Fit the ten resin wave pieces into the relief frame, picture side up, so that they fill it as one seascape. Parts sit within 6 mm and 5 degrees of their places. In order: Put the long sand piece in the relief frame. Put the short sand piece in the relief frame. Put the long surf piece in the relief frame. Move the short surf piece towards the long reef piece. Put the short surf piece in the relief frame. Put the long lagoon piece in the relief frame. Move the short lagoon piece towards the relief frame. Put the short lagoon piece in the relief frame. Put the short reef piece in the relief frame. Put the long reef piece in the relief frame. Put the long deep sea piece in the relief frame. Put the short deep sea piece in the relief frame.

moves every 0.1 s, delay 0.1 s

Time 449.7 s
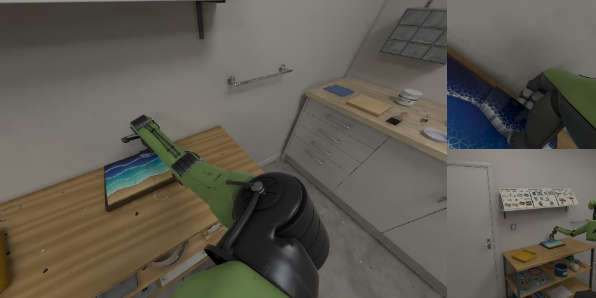C546 R405643386507599491446511584043t515517624i524575625m506575625r490543556e471600322 E443546

R499502499
R499502499
R499499499
Rt504540486
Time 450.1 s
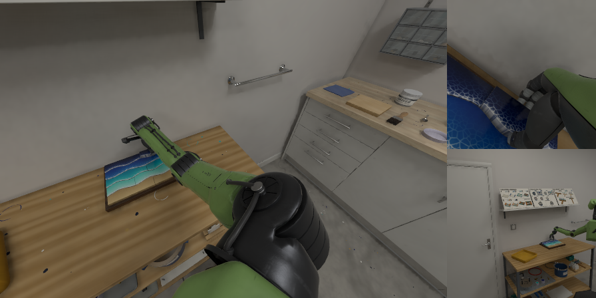C546 R405643386507599491446511583043t514517624i523576625m506575625r490543556e471600322 E443546

hold
hold
hold
hold
Rt504538488i499480496
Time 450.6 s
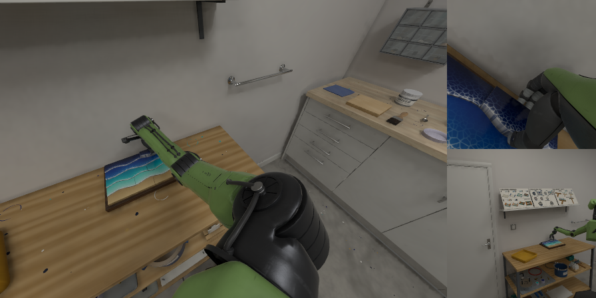C546 R405643385507599491446511583043t514518624i523576625m506575625r490543556e471600322 E443546

R499500499t501519496i499490498m500490497
Rt500499500i500501500m500500501
Rt500499500i500502500m500502500
R499499499t500498500i500503500m500503500
R499499499t500498500i500503500m500503499
Rt500496500i500502500m500502500r500499501
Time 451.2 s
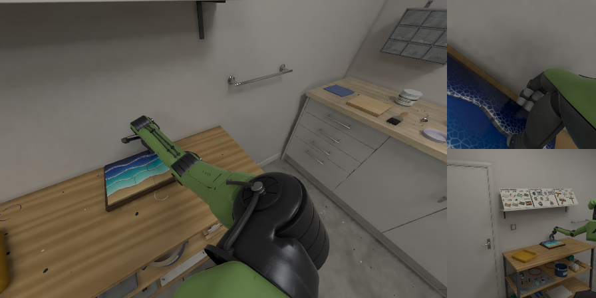C546 R405643385507599491446511583048t514515624i523578625m506577626r490543556e471600322 E443546

Rt501498500i500499500r500499505
Rt501501500r500499505
Ri501499500r500499505
Rt500502500r500499505
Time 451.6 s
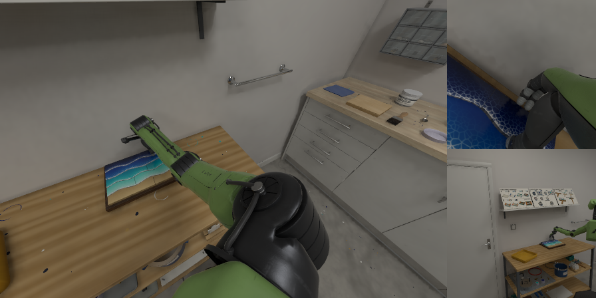C546 R405643385507599491446511583052t515512624i523579625m506579626r490542560e471600322 E443546

Rr500499504
Rt500501500r500499503
hold
hold
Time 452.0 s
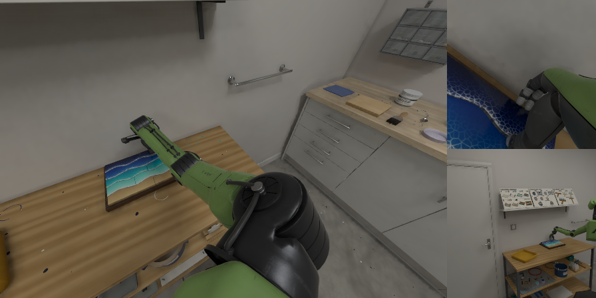C546 R405643385507599491446511583050t515514624i524578625m506579626r490540566e471600322 E443546

R501497500
R501493500
R501491499
R500489499
R501488498
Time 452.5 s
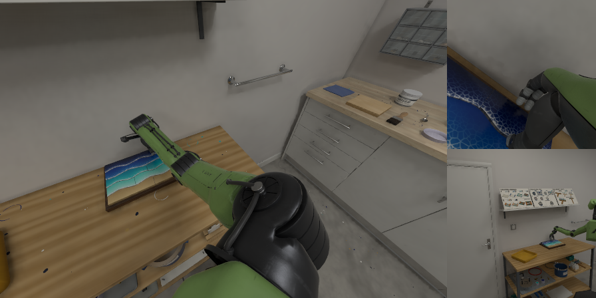C546 R405641385507599491446511583049t515514624i524578625m506579626r490540566e471600322 E443546

R501485498
R502483496
R503479495
R505477491
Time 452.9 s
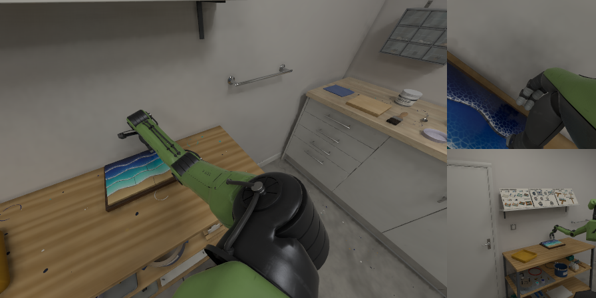C546 R406635384507599492446511584049t515514624i524578625m506579626r490540566e471600323 E443546

R506477489500500500500
R508477485
R510478482
R511480480
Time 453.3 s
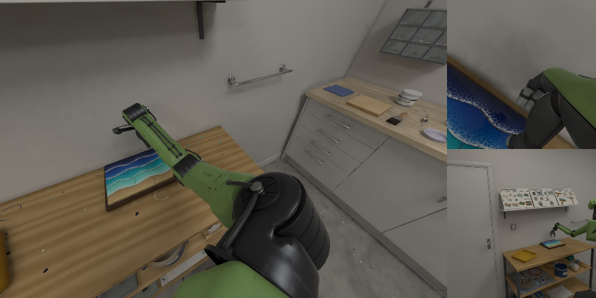C546 R408626380507599492446511584049t515514624i524578625m506579626r490540566e473601322 E443546

R511482480
R509486482
R508490486
R505496492499500499500
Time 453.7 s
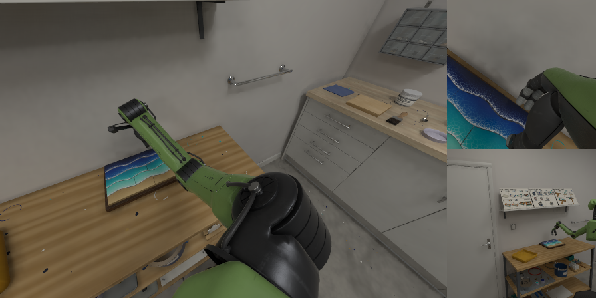C546 R413618372507599492446510584049t515514624i524578625m506579626r490540566e475605320 E443546

hold
hold
hold
hold
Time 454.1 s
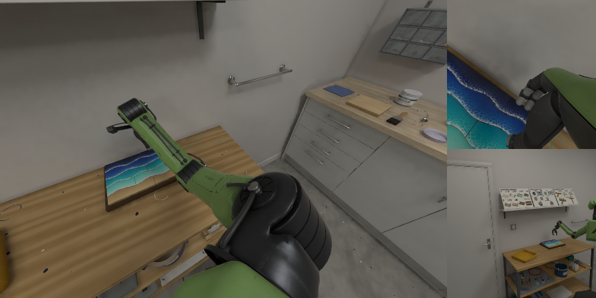C546 R414617370508599492446511584049t515514624i524578625m506579626r490540566e475606320 E443546

hold
R509501502502501500500t500492500i500509500m501508500
R520503504505501500500t500483500i500517500m501517500
R534504506508502499500t500477499i500523499m500523499
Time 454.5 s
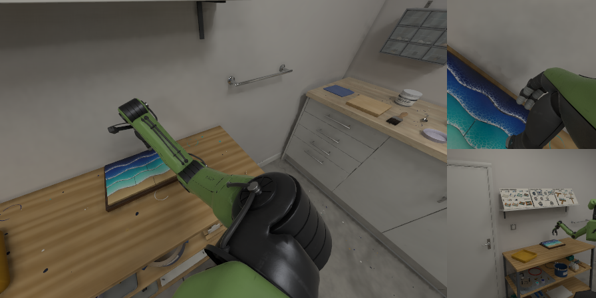C546 R416618371508599493447510584059t515510624i524584626m506584626r490540566e476606320 E443546

R544503506510502498500m500517499
R549502505511502497500
R551502503512501495500m500502500
R551500502512500494500
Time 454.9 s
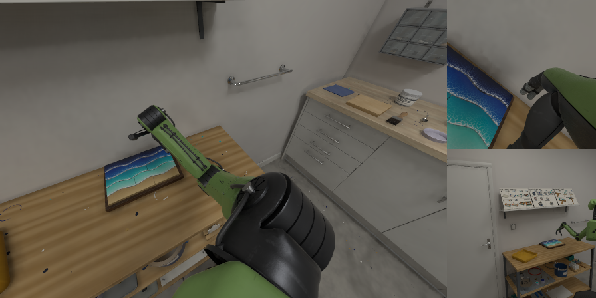C546 R434619373511599508449499586096t515490623i524604625m506604625r490540566e490614321 E443546

R550499500513499493500
R549499499513498491500
R549500499512497489500
R543498499511497489500
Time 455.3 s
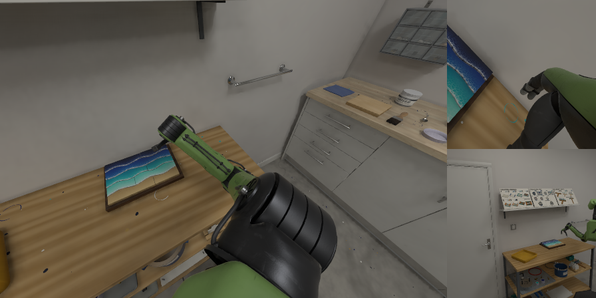C546 R455619374521594526447489584096t515490623i524604625m506604625r490540566e512619323 E443546

R536496498509496490500
R526496497507497492500
R517497497504498494500
R508498498502499497500
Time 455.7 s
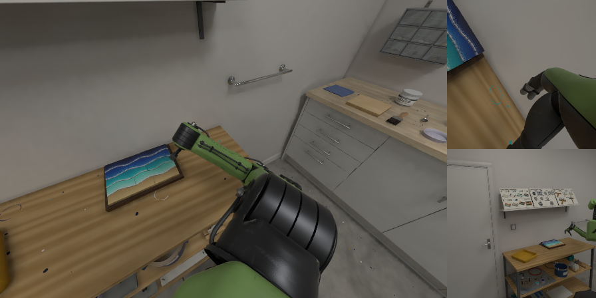C546 R468617374530587538441486580096t515490623i524604625m506604625r490540566e529616325 E443546

hold
R500500500
hold
hold
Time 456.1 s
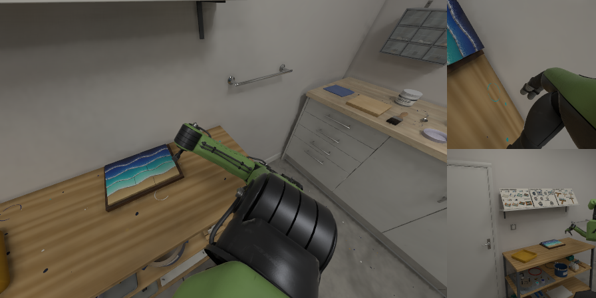C546 R470617373532586540440486579096t515490623i524604625m506604625r490540566e532615325 E443546

hold
hold
hold
hold
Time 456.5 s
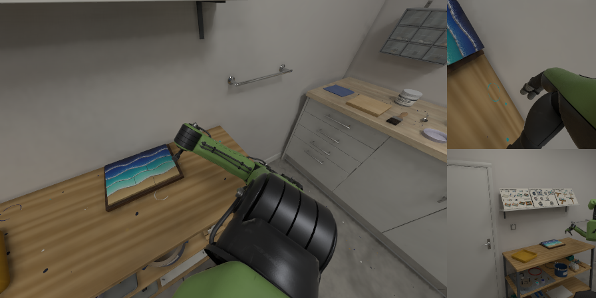C546 R470617373532586539440486579096t515490623i524604625m506604625r490540566e532615325 E443546

hold
hold
hold
hold
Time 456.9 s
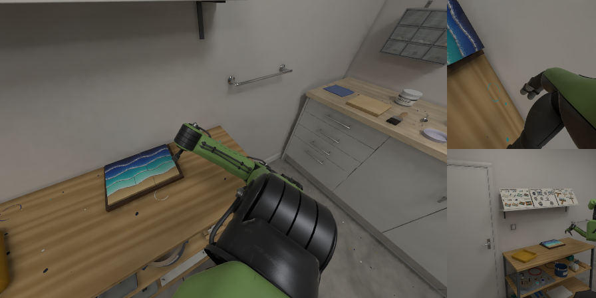C546 R470617373532586539440486579096t515490623i524604625m506604625r490540566e532615325 E443546

done
